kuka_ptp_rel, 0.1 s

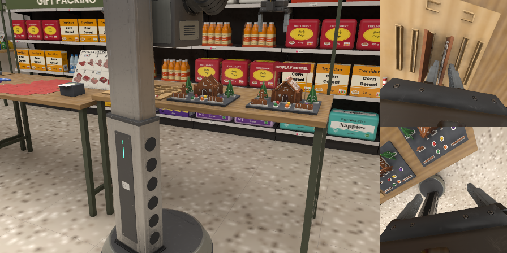R joints -30 141 33 125 -57 29 162, 422 -341 1245, 0 0 -100, 0 -100 0, 110. L joints 89 63 -123 88 -61 -6 41, 440 562 931, -3 14 -99, 96 26 0, 24. Torso joints 881. Base. Camera -988 -1056 1285, 73 62 -31, 65 -76 0

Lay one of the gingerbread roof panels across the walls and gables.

L: PTP_REL {A1 0.01, A2 0.02, A3 0.00, A4 0.05, A5 -0.02, A6 -0.02, A7 0.02}
L: GRIP(0.0)
